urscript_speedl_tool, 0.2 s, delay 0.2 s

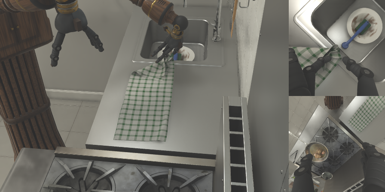R -236 642 985, 0 100 0, 80 0 60, 126, tips 0 -75 145, 23 74 147, 0 74 147, -23 74 147. L 91 1153 1725, -19 94 29, 85 1 52, 29, tips 0 24 145, 23 -103 129, 0 -22 147, -23 -103 129. Camera 1225, -3 64 77, 100 4 0

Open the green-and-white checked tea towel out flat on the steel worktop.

speedl(in_tool([0.000, 0.000, 0.000, 0.00, 0.00, 0.00]), a=5) # right
rq_move(0) # right
set_thumb([0.000, 0.000, 0.000]) # right
set_index([0.000, 0.000, 0.000]) # right
set_middle([0.000, 0.000, 0.000]) # right
set_ring([0.000, 0.000, 0.000]) # right
speedl(in_tool([-0.066, -0.097, -0.115, 0.14, -0.09, 0.17]), a=5) # left
rq_move(197) # left
set_thumb([0.000, 0.000, 0.000]) # left
set_index([0.000, 0.000, 0.000]) # left
set_middle([0.000, 0.000, 0.000]) # left
set_ring([0.000, 0.000, 0.000]) # left
